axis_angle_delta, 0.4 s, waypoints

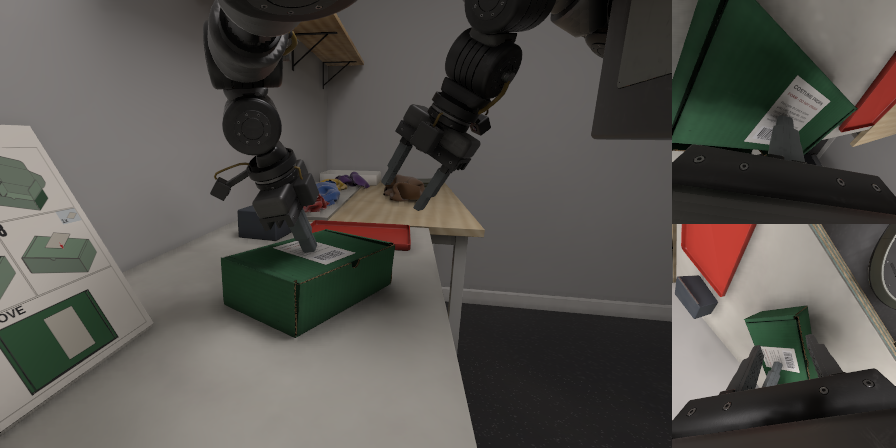R 396 -133 975, 46 -19 -87, -79 35 -50, 60. L 538 -64 891, -22 -42 -88, 6 -91 42, 0. Base. Camera 348 469 1052, 25 -94 -22, -96 -26 1

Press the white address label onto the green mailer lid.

right position: -0.4 -1.2 0.3; rotation: -0.84 0.45 -0.30 0.4
left position: 0.0 0.0 -0.4; rotation: 0.93 0.26 -0.27 0.3; gripper: 0.0
base: 0.0 0.0 0.0
